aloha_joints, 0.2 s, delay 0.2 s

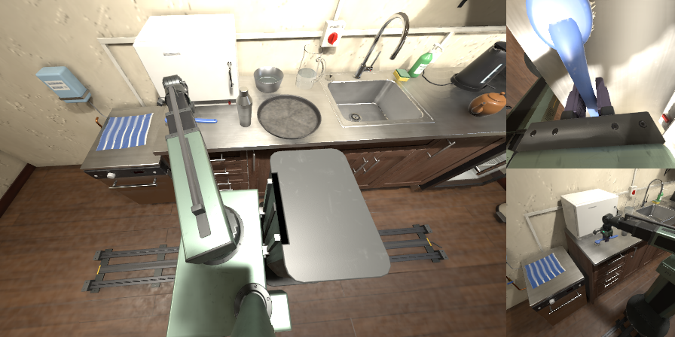R joints 73 85 85 0 -90 -71, 222 -543 989, 0 0 -100, -3 -100 0, 19. Torso joints 702. Base. Camera -49 102 1568, -3 -52 -85, -100 7 0
[1.266, 0.085, 0.085, 0.004, -1.572, -1.237, 0.20, 0.702, 0.000, 0.000, 0.000]

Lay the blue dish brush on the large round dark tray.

[1.325, 0.063, 0.063, 0.004, -1.572, -1.296, 0.00, 0.702, 0.000, 0.000, 0.000]
